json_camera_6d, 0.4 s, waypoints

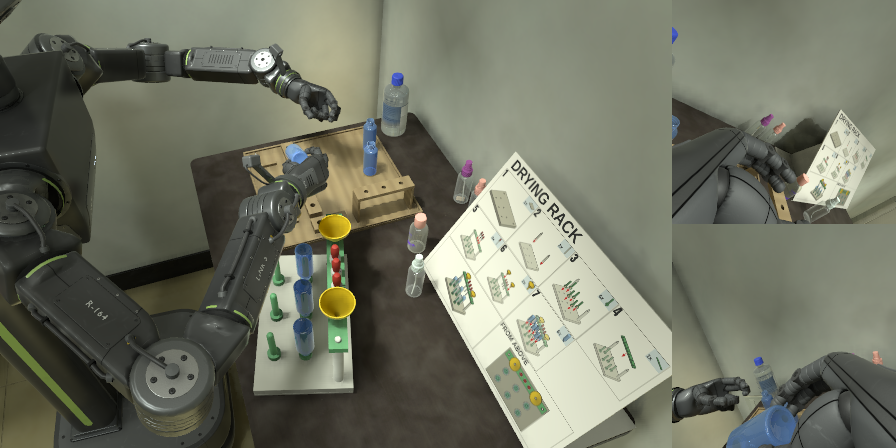R -65 -121 979, -26 -34 90, 92 -37 13, 27, tips 13 17 105, 20 57 105, 5 56 106, -8 34 50, -18 34 46. L -32 -232 1121, 16 77 -61, -97 1 -24, 32, tips 13 -17 105, 20 -62 106, 6 -62 105, -8 -34 56, -18 -33 50. Base. Camera 875, -1 -67 -75
{"right": {"position": [-0.065, -0.121, 0.979], "rotation": [-0.295, -0.863, -0.409, 0.919, -0.374, 0.127], "gripper": 0.027, "thumb": [0.013, 0.017, 0.105], "index": [0.020, 0.057, 0.105], "middle": [0.005, 0.056, 0.106], "ring": [-0.008, 0.034, 0.050], "little": [-0.018, 0.034, 0.046]}, "left": {"position": [-0.032, -0.232, 1.121], "rotation": [0.183, -0.632, -0.753, -0.970, 0.009, -0.243], "gripper": 0.032, "thumb": [0.013, -0.017, 0.105], "index": [0.020, -0.062, 0.106], "middle": [0.006, -0.062, 0.105], "ring": [-0.008, -0.034, 0.056], "little": [-0.018, -0.033, 0.050]}, "base": [0.000, 0.000, 0.000]}

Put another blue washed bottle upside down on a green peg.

{"right": {"position": [-0.096, -0.040, 0.899], "rotation": [-0.656, -0.739, -0.156, 0.687, -0.670, 0.281], "gripper": 0.012, "thumb": [0.013, 0.025, 0.103], "index": [0.019, 0.053, 0.105], "middle": [0.005, 0.052, 0.105], "ring": [-0.008, 0.035, 0.050], "little": [-0.018, 0.034, 0.046]}, "left": {"position": [0.007, -0.228, 1.135], "rotation": [0.215, -0.149, -0.965, -0.969, 0.086, -0.230], "gripper": 0.031, "thumb": [0.013, -0.017, 0.105], "index": [0.020, -0.062, 0.106], "middle": [0.006, -0.062, 0.105], "ring": [-0.008, -0.034, 0.056], "little": [-0.018, -0.033, 0.050]}, "base": [0.000, 0.000, 0.000]}
